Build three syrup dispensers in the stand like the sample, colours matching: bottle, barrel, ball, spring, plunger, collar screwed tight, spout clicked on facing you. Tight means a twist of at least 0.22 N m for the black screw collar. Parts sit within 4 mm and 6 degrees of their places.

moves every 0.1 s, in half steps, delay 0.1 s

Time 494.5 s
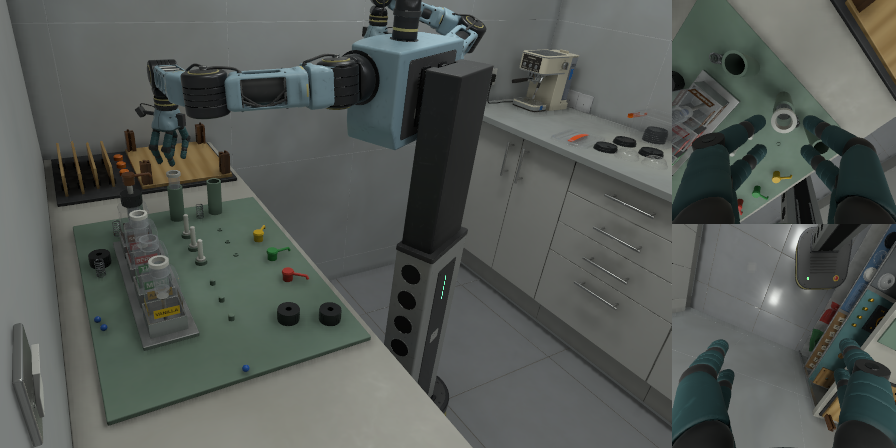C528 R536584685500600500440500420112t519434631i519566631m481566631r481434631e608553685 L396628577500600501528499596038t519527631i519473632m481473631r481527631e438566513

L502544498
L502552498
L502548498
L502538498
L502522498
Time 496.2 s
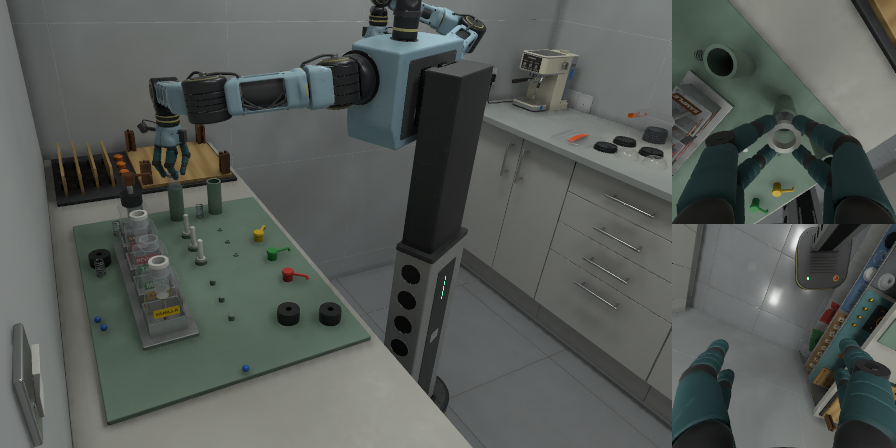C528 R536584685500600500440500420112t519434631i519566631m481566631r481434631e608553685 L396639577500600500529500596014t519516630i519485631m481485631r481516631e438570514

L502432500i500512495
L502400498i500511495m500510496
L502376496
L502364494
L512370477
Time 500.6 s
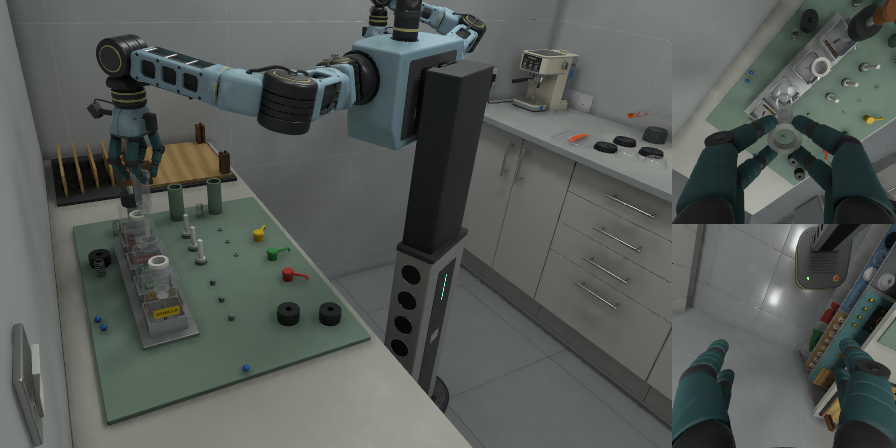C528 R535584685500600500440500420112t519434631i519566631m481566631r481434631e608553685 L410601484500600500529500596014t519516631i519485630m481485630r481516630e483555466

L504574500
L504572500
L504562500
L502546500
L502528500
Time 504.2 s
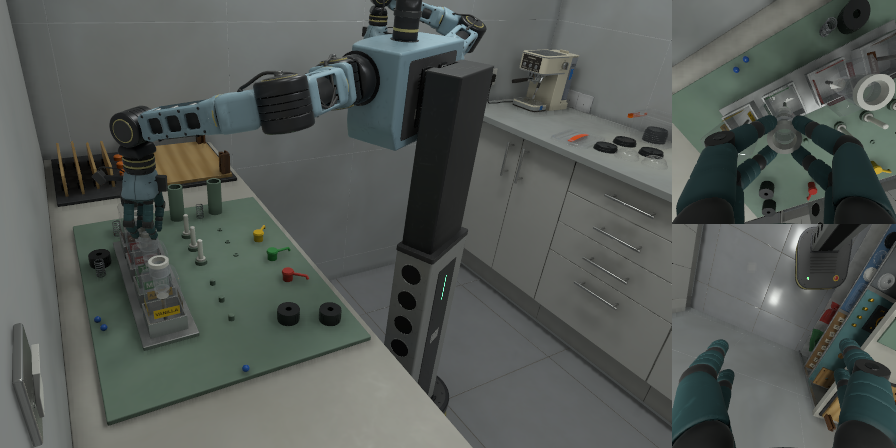C528 R535584685500600500440500420112t519434631i519566631m481566631r481434631e608553685 L410632484499600499498501600014t518516631i519485631m481485630r481516630e482556466

L502512500
L502514500
L502514500
L502512500
hold
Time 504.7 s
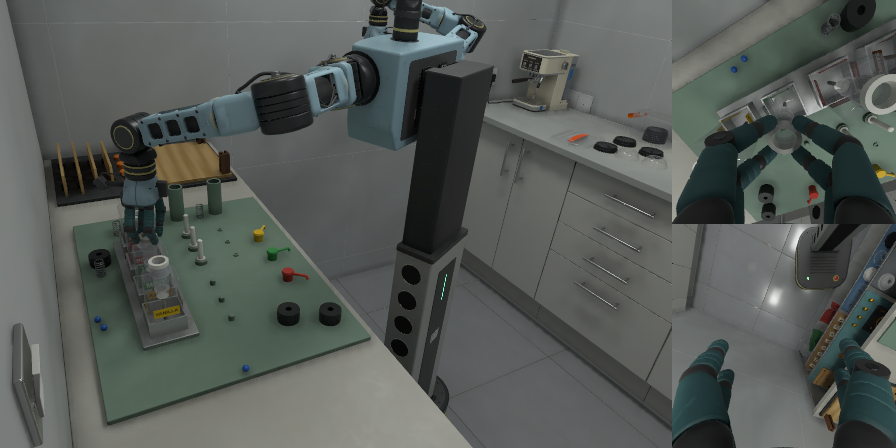C528 R535584685500600500440500420112t519434631i519566631m481566631r481434631e608553685 L410635484499600499498501600014t518516631i519485631m481485630r481516630e481556466

hold
L502498498
hold
hold
hold
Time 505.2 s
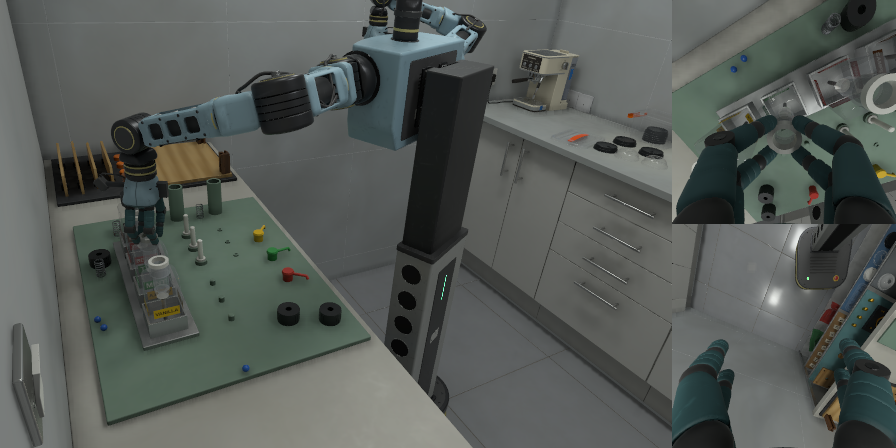C528 R535584685500600500440500420112t519434631i519566631m481566631r481434631e608553685 L410635484499600499498501600014t518516630i519485631m481485630r481516630e481556466

L502500500
hold
Lt500496499i501507498m501506498r501493498
Lt500499500i500501500m500501500r500499500
Lt500502500i500498500m500498500r500502500
Lt500504500i500496500m500496500r500503500
Lt500508500i500491500m500492500r500508500
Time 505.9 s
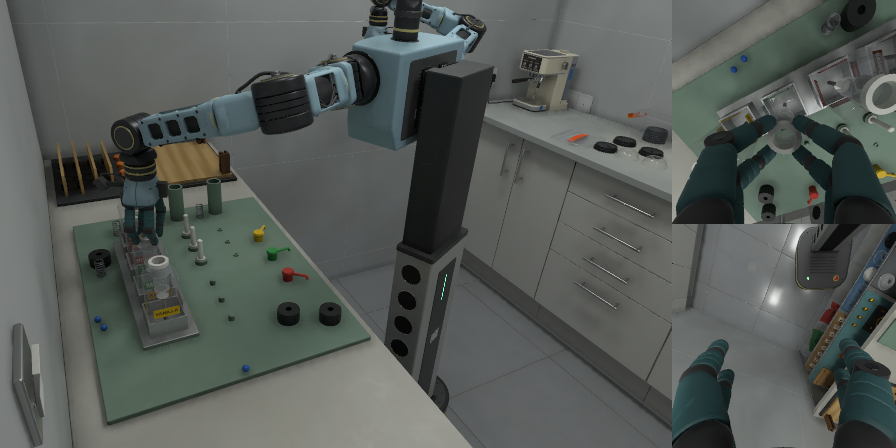C528 R536584685500600500440500420112t519434631i519566631m481566631r481434631e608553685 L410634484498600499498501600018t519517631i519483631m481483631r481518630e481556466

Lt500511500i500489500m500489500r500511500
Lt500508500r500508500
Lt500503500i500496500m500496500r500504500
L502490500
L502472500
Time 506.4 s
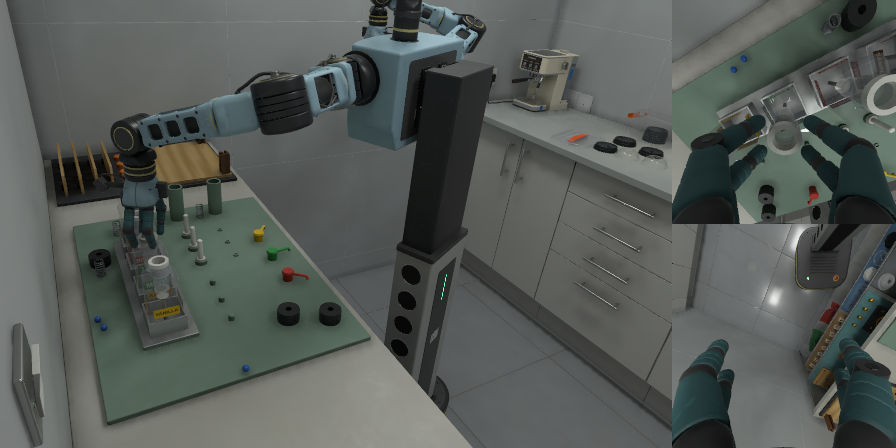C528 R535584685500600500440500420112t519434631i519566631m481566631r481434631e608553685 L410635484499600499498501600039t519528631i519473631m481473631r481527631e481556466

L502448500
L504418500
L504394500
L504378498
L502372498500500498500e506496498
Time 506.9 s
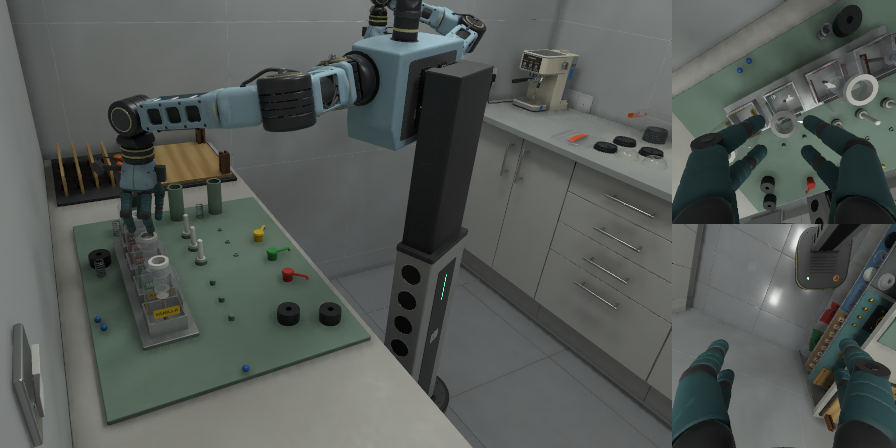C528 R535584685500600500440500420112t519434631i519566631m481566631r481434631e608553685 L410621484498600499498501600038t519527631i519473631m481473631r481527631e484554465

L502370498
L502374500
L502384500
L504402500
L504424500
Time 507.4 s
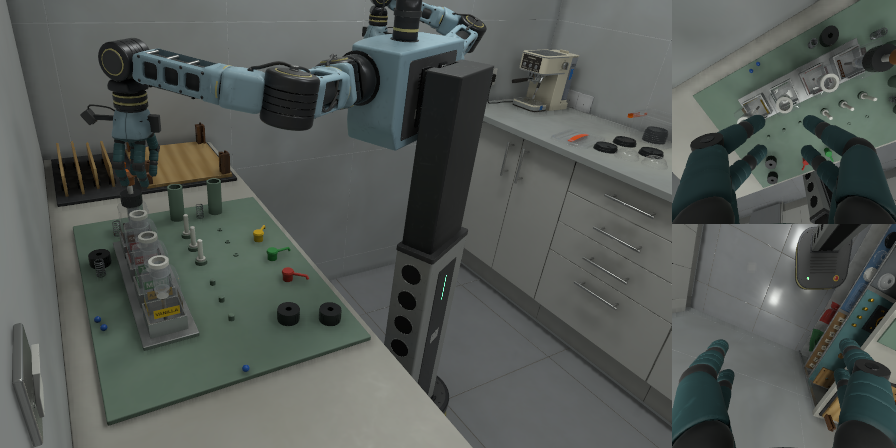C528 R535584685500600500440500420112t519434631i519566631m481566631r481434631e608553685 L409596484499600499498501600038t519527631i519473631m481473631r481527631e483553466

L504448500
hold
L502486498
hold
hold
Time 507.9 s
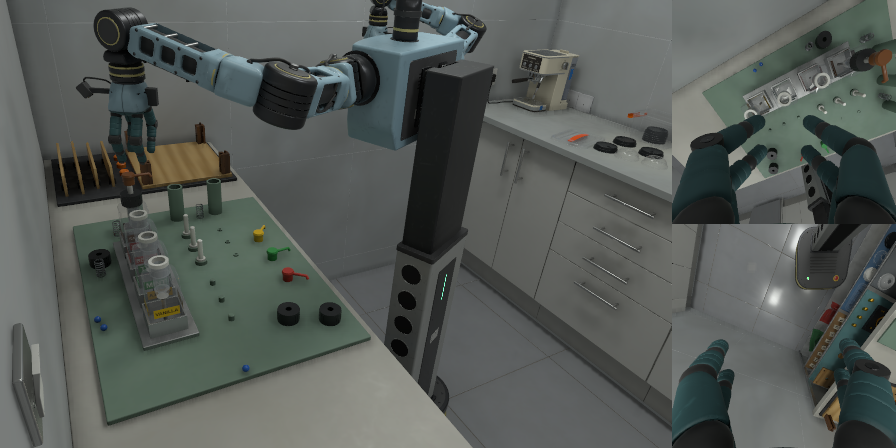C528 R535584685500600500440500420112t519434631i519566631m481566631r481434631e608553685 L410588484499600499498501600038t519527631i519473631m481473631r481527631e482553466

hold
hold
R502506500e500506500 L504506500e502506500
R502520500e500520500 L504520500e502518500
R502538500e500538500 L504536500e502538500
R504554500e500554500 L502552500e502552500
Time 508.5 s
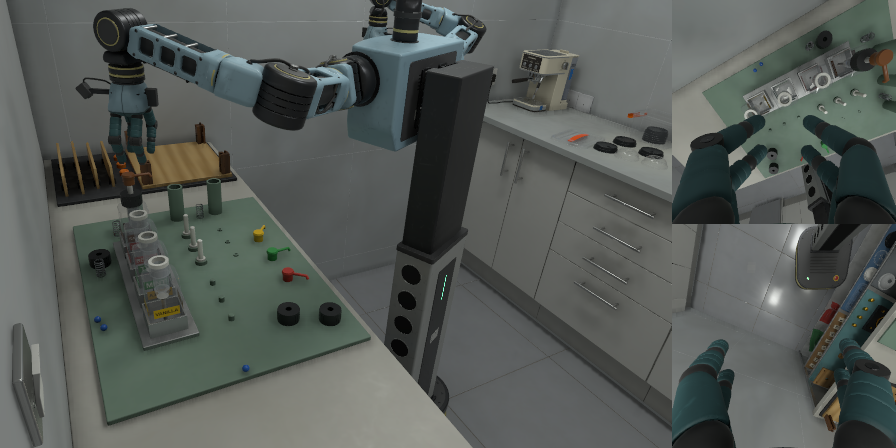C528 R535586685500600500440500420112t519434631i519566631m481566631r481434631e608555685 L410590484499600499498501600038t519527631i519473631m481473631r481527631e482555466

R504566500e502564500 L502566500e502560498
R504564498e502562500 L502564498e502556498
R502558498e502554500 L502558498e502550498
R502548498e500548500 L502548498e502544500
R502550500e500550500 L502548500e502550500
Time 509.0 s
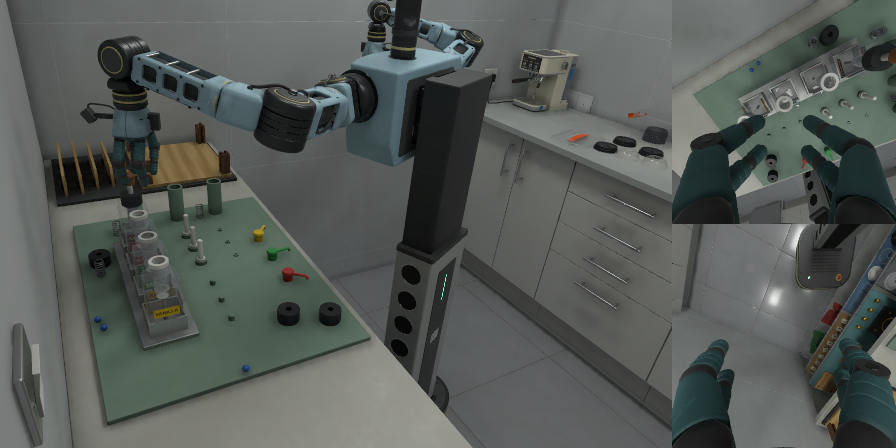C528 R535598684500600500440500420112t519434631i519566631m481566631r481434631e608567685 L410602484499600499498501600038t519527631i519473631m481473631r481527631e482566466

R504552500e500554500 L504550500e500554500
R504550500e500552500 L504548500e500554500
R504538500e498546500 L502538500e498552500
R502522500 L502522500e496536502
hold
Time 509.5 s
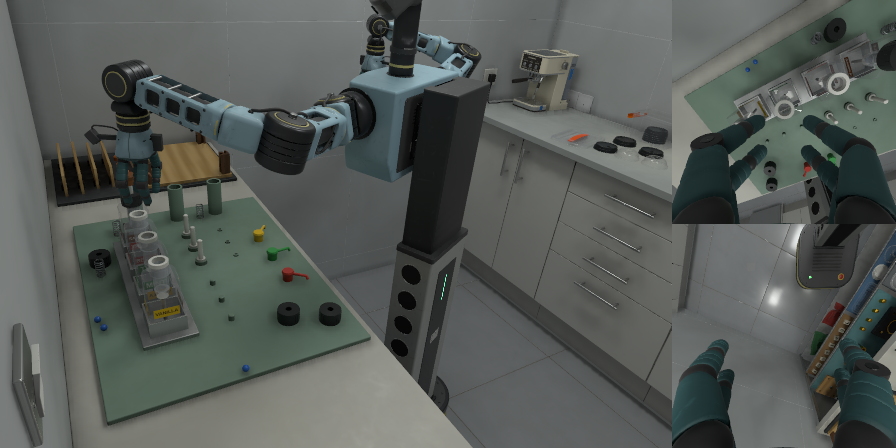C528 R536607685500600500440500420112t519434631i519566631m481566631r481434631e608576685 L410611484499600499498501600038t519527631i519473631m481473631r481527631e482576466

hold
hold
hold
L497514484500506500500t500496500i500505500m500504500r500496500
L489530465500516500500
L477554440500528500500t500496500m500504500
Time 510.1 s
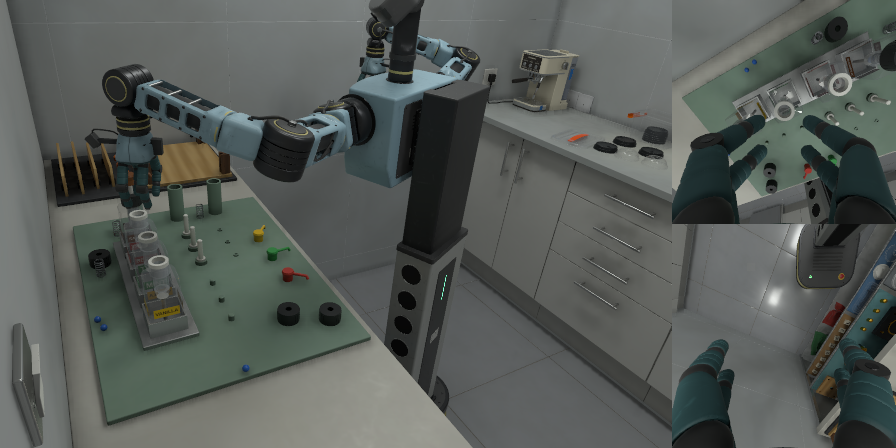C528 R535608685500600500440500420112t519434631i519566631m481566631r481434631e608577685 L409613483499600499499501600034t519525631i519475631m481475631r481526631e482577466

L466570421500536500500t500499500m500501500r500499500
L461584409500542500500t500496499i500507498m500506499r500494499
L459588403500544500500t500499500i500503499m500502500r500499500
L461594405500546502500t500496499i500507498m500506499r500494499
L463600409500546502500t500501501i500497501m500498501r500501501
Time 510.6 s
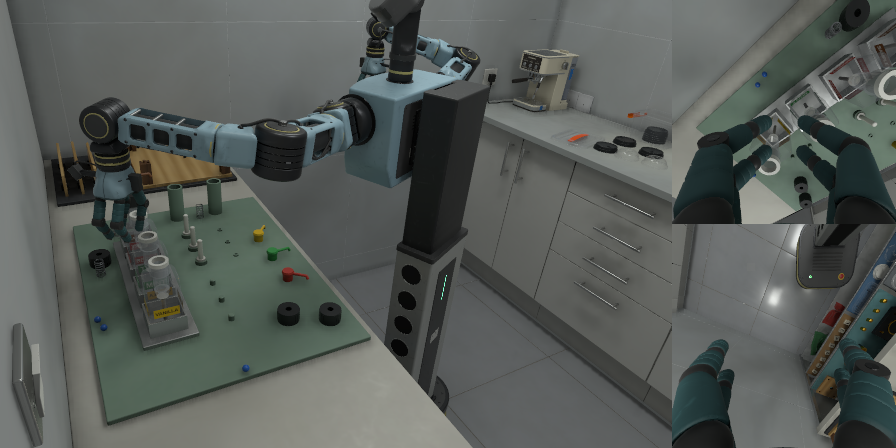C528 R535608685500600500440500420112t519434631i519566631m481566631r481434631e608577685 L402628467500600501525499597024t519521630i519481630m481480630r481521630e477578468

L470610425498546502500m500498501r500501501
L477618440498546502500
L485618459498544502500
L492610473498540502500
L497590486498530502500
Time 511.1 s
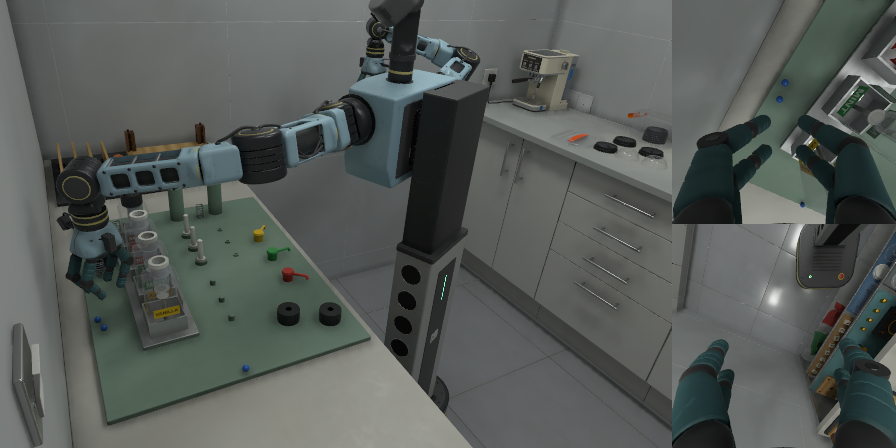C528 R535608685500600500440500420112t519434631i519566631m481566631r481434631e608577685 L396651454501600501554499584027t519522631i519478631m481479631r481522631e468583472

L501566492498520502500
L500538496
hold
L502504500
hold
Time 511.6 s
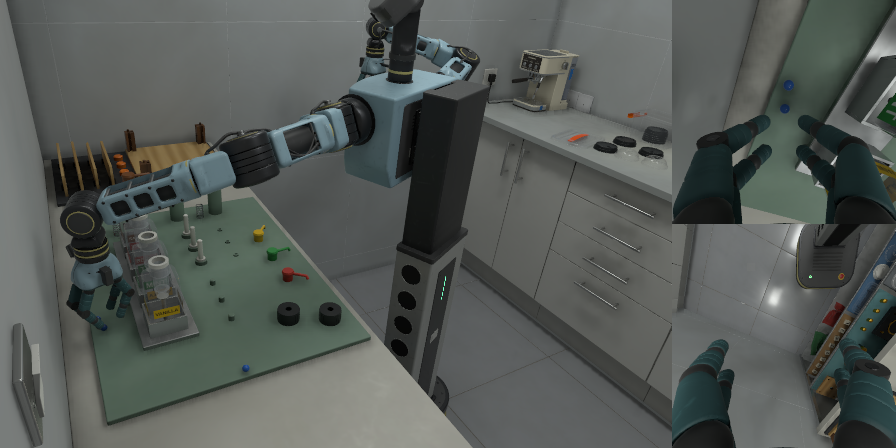C528 R535608685500600500440500420112t519434631i519566631m481566631r481434631e608577685 L396662452500600500563500578027t519522631i519478631m481478631r481522631e466585474

hold
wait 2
L504502500
L504508500
L504512500
L502514502
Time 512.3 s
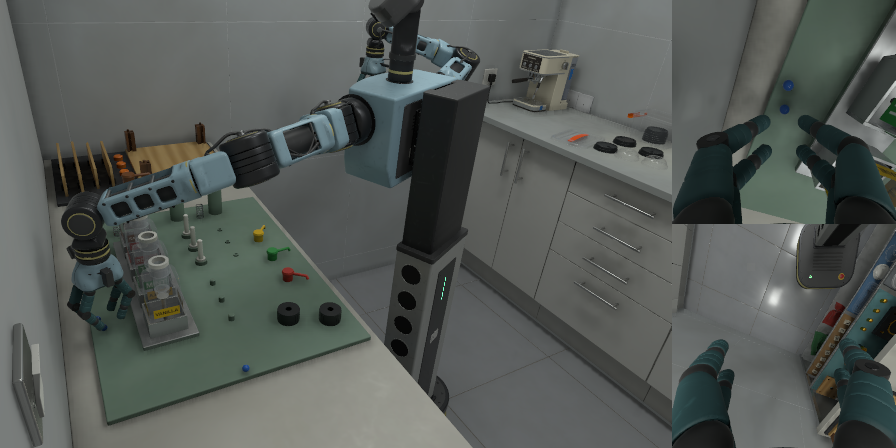C528 R535608685500600500440500420112t519434631i519566631m481566631r481434631e608577685 L396663453500600500563500578027t519522631i519478631m481478631r481522631e466585474

L502514502
L502514502
L504512500
L504512500
L504512500
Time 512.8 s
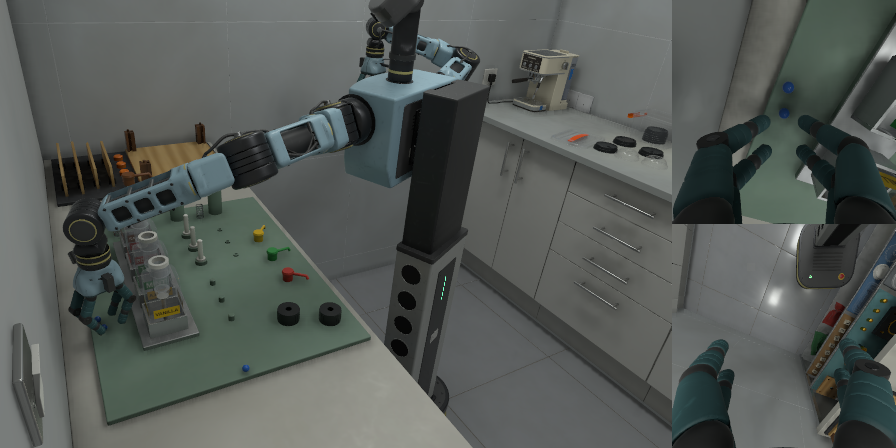C528 R535608685500600500440500420112t519434631i519566631m481566631r481434631e608577685 L396666453500600500563500578027t519522631i519478631m481478631r481522631e465586475

L504514502
L502514502
L502514500
L502514500
L502514500
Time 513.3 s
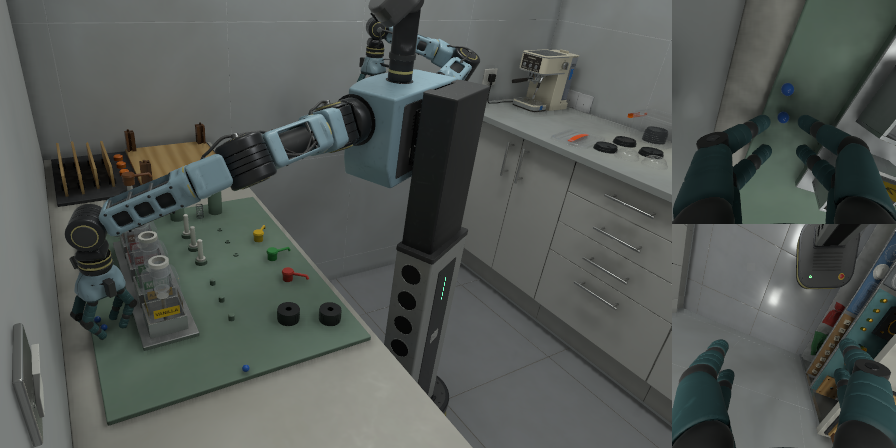C528 R535608685500600500440500420112t519434631i519566631m481566631r481434631e608577685 L396669453500600500563500578027t519522631i519478631m481478631r481522631e464586475

L502512500
L502510500
L502508500
L504508500
L504508498
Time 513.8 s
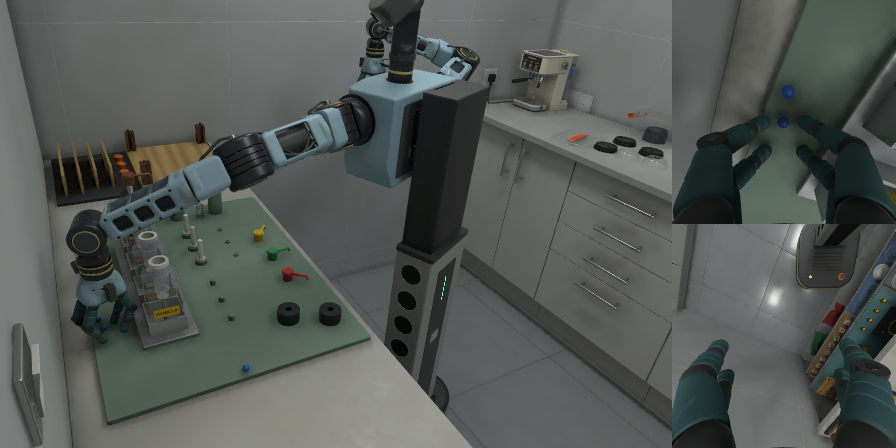C528 R535608685500600500440500420112t519434631i519566631m481566631r481434631e608577685 L396672453500600500563500578027t519522631i519478631m481478631r481522631e463588476

L504508498
L502498500
hold
hold
hold
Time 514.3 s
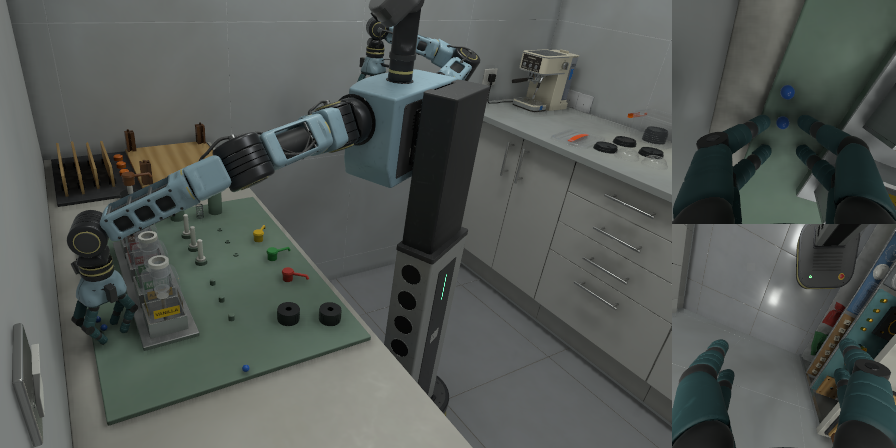C528 R535608685500600500440500420112t519434631i519566631m481566631r481434631e608577685 L396672453500600500563500578027t519522631i519478631m481478631r481522631e463588476

hold
hold
L504496498
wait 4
Lt500494500i500506500m500506500r500494500
Lt500497500i500502500m500502500r500498500
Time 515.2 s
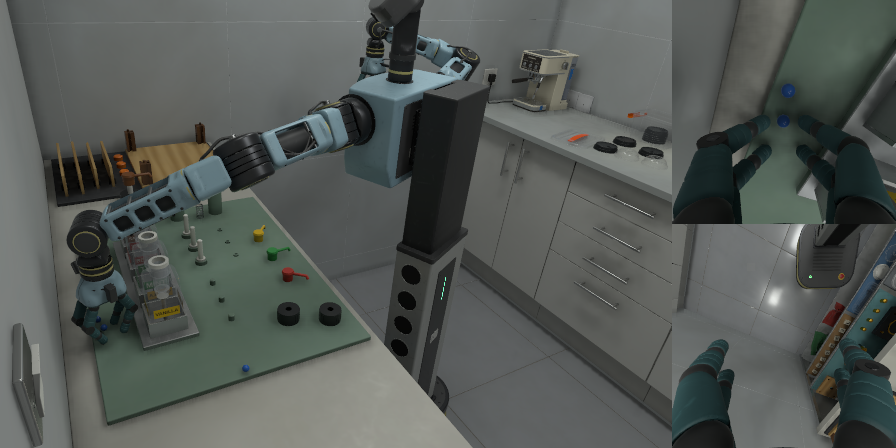C528 R535608685500600500440500420112t519434631i519566631m481566631r481434631e608577685 L396672453500600500563500578027t519522631i519478631m481478631r481522631e463587476

Lt500496499i500506499m500506499r500494499
Lt500494500i500505500m500505500r500495500
Lt500495500m500505500
Lt500496500i500504500m500504500r500496500
Lt500496500i500504500m500504500r500495500
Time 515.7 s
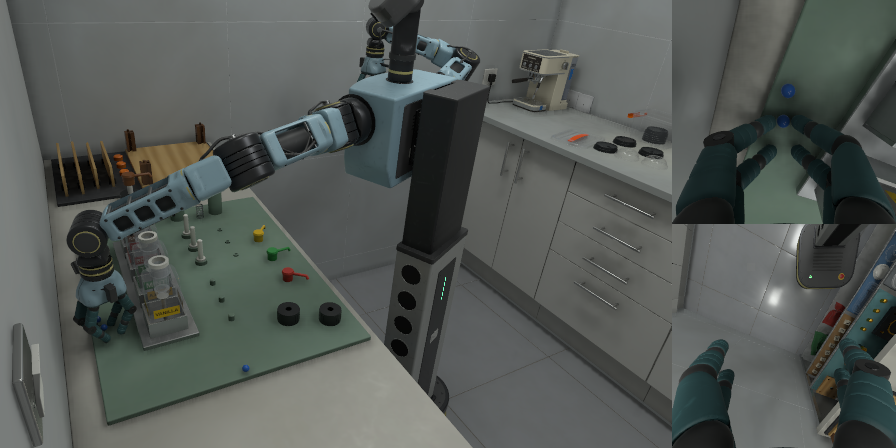C528 R535608685500600500440500420112t519434631i519566631m481566631r481434631e608577685 L396672453500600500563500578012t519514631i519485631m481486631r481515631e463587476

Lt500497499i500504499m500504499r500497499
L502494500i500504498m500504498r500497498
L502474500t500496499i500506498m500504499r500496499
L502448500t500496499m500503499r500497499
L504412504
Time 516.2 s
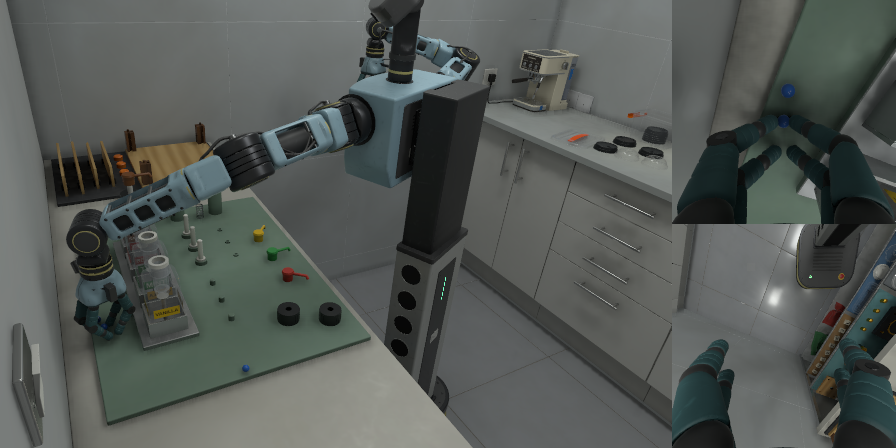C528 R535608685500600500440500420112t519434631i519566631m481566631r481434631e608577685 L396670453500600500563500578009t519512631i519486631m481491630r481510630e464586475

L508384507
L509366511
L513358513502500500500
L516358521
L524362532
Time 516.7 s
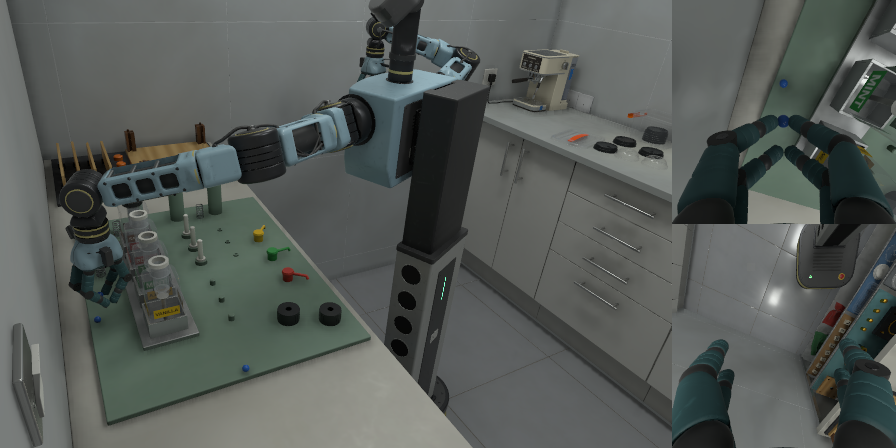C528 R535608685500600500440500420112t519434631i519566631m481566631r481434631e608577685 L397646455500600500563500578009t519512631i519486631m481492629r481508629e472580470

L536376553e546476482
L550394574e556482478
L563420595
L570448606
L568486602
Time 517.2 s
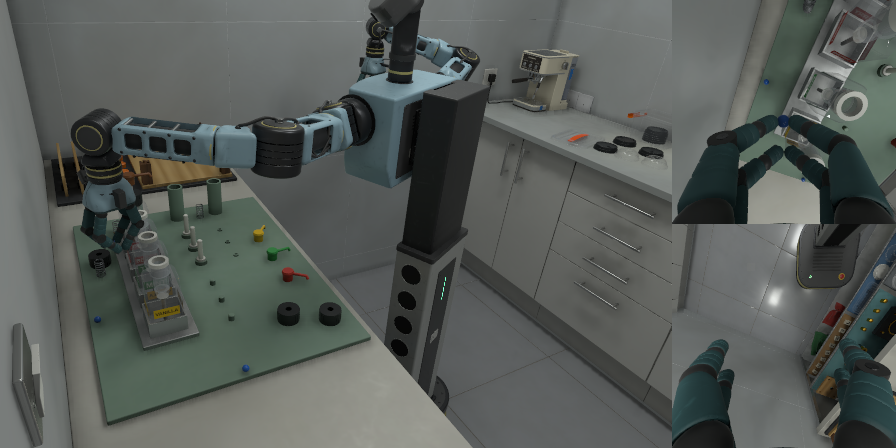C528 R535608685500600500440500420112t519434631i519566631m481566631r481434631e608577685 L403626465499600500563500578009t519512631i519486631m481492629r481508629e480576467

L559520587
L540540557
L522546532
L509534513
hold
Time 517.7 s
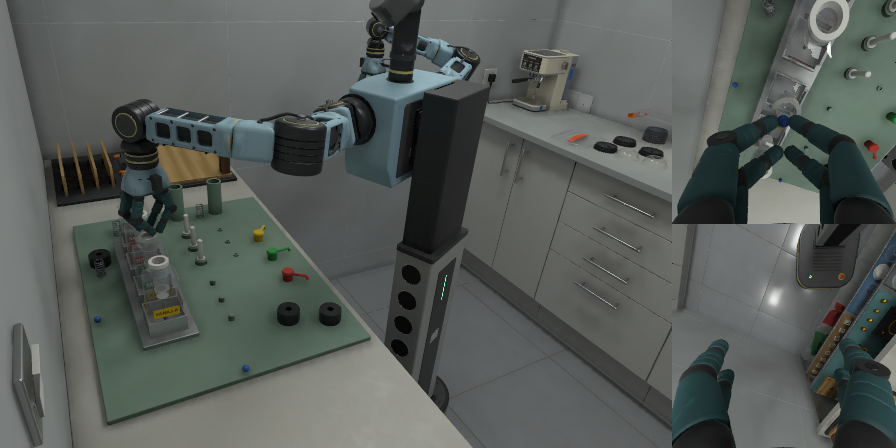C528 R536608685500600500440500420112t519434631i519566631m481566631r481434631e608577685 L413628481499600500563500578009t519512631i519486631m481492629r481508629e488574465

hold
hold
hold
Lt500497499i500504499
L502500498t500499500i500501500
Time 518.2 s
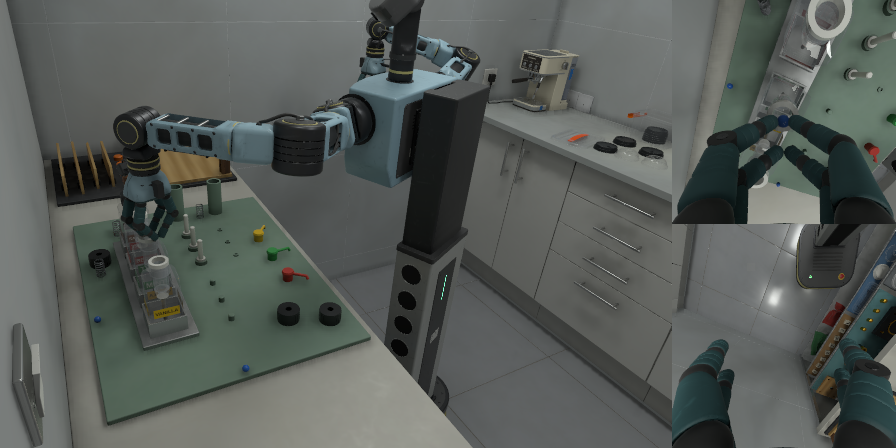C528 R535608685500600500440500420112t519434631i519566631m481566631r481434631e608577685 L414630481500600501563499578009t519512631i519486631m481492629r481508629e488574465

Lt500501500i500499500m500499500r500501500
Lt500503500i500497500m500496500r500504500
Lt500505499i500495499m500494500r500506500
Lt500509500i500491500m500489501r500510501
Li500494500m500490501r500510501
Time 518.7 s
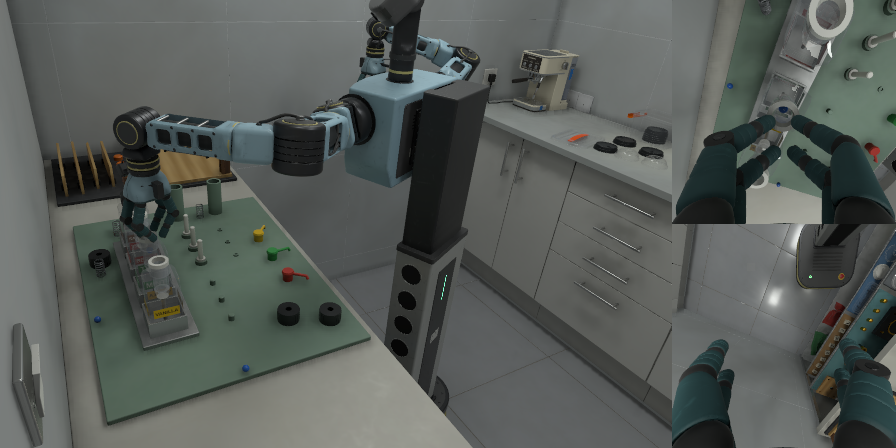C528 R535608685500600500440500420112t519434631i519566631m481566631r481434631e608577685 L414630481500600501563499578020t519517631i519481631m481486630r481514629e488574465

Li500497500m500492501r500508501
Lr500505501
hold
L502494500
L502476500
L496460496
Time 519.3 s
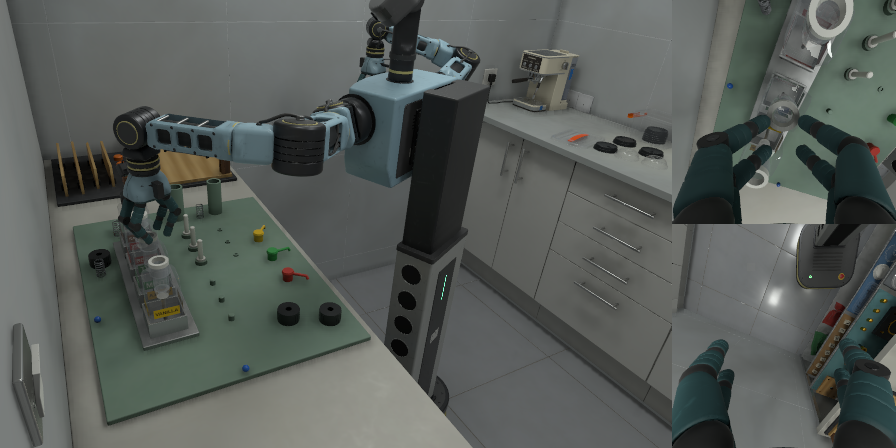C528 R535608685500600500440500420112t519434631i519566631m481566631r481434631e608577685 L414630481500600501563499578028t519522631i519478631m481479631r481522631e488574465

L474462474500498500500
L450480450498494500500e457514511
L431516430498492500500
L422548424498492500500
L426576426498492502500
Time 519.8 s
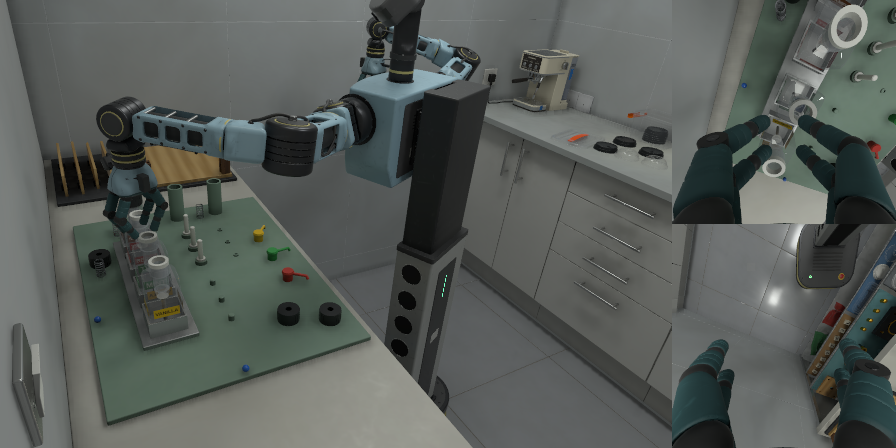C528 R536608685500600500440500420112t519434631i519566631m481566631r481434631e608577685 L406627474500600501561499580028t519522631i519478631m481479631r481522631e480576467

L433594433498492502500
L446608442498490502500
L456616452498490502500
L469616465496492504500
L480608476496492504500
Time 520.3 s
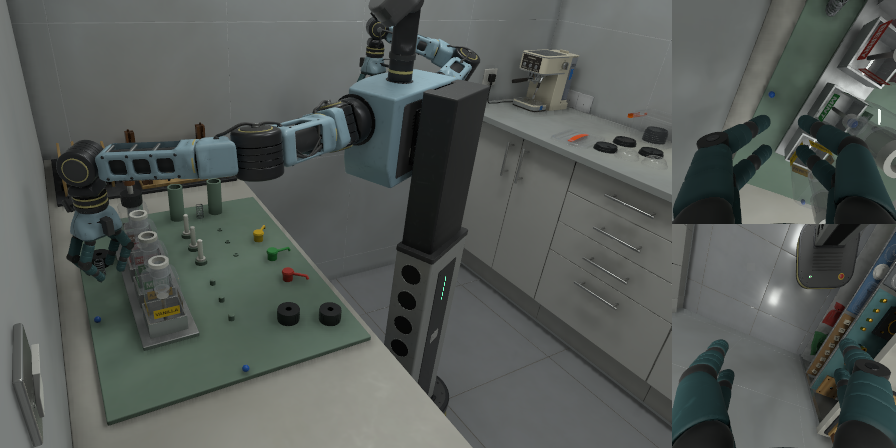C528 R535608685500600500440500420112t519434631i519566631m481566631r481434631e608577685 L393647462501600501555498583028t519522631i519478631m481479631r481522631e466583474

L491586487
L499562492
L502536496
L502516498
hold
